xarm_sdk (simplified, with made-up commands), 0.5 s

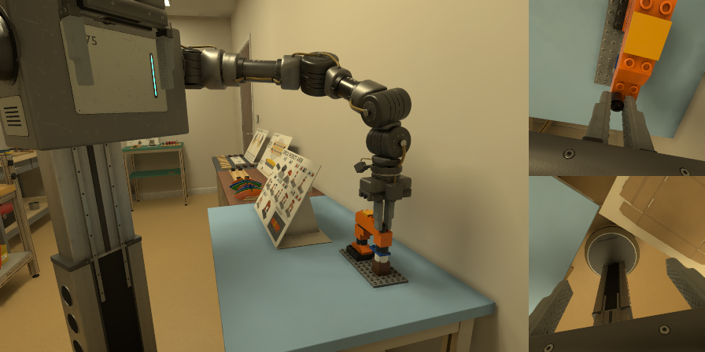R 363 -133 487, 0 0 -100, 0 -100 0, 110. L 623 329 149, 0 1 -100, 71 70 1, 15. Camera 739 -378 439, -53 81 -23, 84 54 -3
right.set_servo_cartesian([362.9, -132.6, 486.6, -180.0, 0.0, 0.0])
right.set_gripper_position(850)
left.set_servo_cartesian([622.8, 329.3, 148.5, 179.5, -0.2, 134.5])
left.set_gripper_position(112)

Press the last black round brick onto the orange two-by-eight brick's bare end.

right.set_servo_cartesian([363.3, -132.5, 486.5, -180.0, 0.0, 0.0])
left.set_servo_cartesian([622.6, 329.1, 151.4, 179.5, -0.2, 134.5])
left.set_gripper_position(213)
